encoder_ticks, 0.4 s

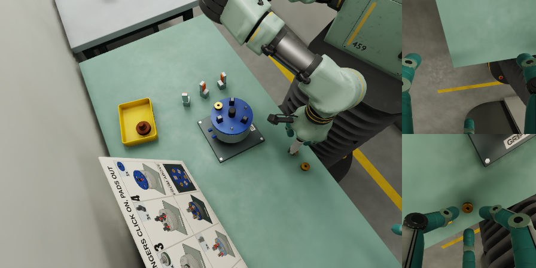R joints 110 14 -107 117 -102 85 64, 382 -11 79, 0 -1 -100, -99 -14 0, 35, tips 0 -25 146, 22 13 147, -22 13 147. L joints 121 50 -105 95 -111 120 -86, 487 305 217, 0 0 -100, 0 -100 0, 142, tips 0 82 147, 71 -41 147, -71 -41 147. Torso joints 279. Base. Camera 731 3 689, -28 -34 -90, -68 73 -6
3299,2210,835,3375,885,3021,2782,35,0,-25,146,22,13,147,-22,13,147,3424,2611,855,3133,789,3415,1066,142,0,82,147,71,-41,147,-71,-41,147,279,0,0,2048

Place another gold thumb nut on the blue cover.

3261,2183,802,3376,849,2971,2615,35,0,-25,146,22,13,146,-22,13,147,3424,2611,856,3134,789,3415,1066,142,0,82,147,71,-41,147,-71,-41,147,279,0,0,2048
